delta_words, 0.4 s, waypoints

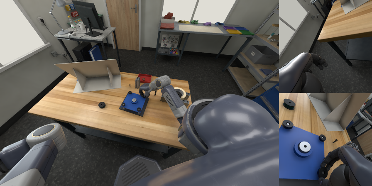R 37 574 456, 1 100 0, -73 1 68, 21, tips 13 26 124, 23 63 125, 7 61 125, -10 42 57, -21 41 52. L -596 493 16, 0 100 0, 50 0 -86, 73, tips 15 -3 125, 24 -91 126, 6 -91 126, -10 -40 66, -21 -39 60. Base. Head -30 50. Camera 1438, 0 76 65, 100 0 0

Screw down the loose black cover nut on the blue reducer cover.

R left 2 near 1 cw 55 close 14t505512497i500496499m499495498r500501499l500500500 L left 1 down 1 tipaway 0 open 1t500501500i500500500m500500500r500500500l500500500 B500500500
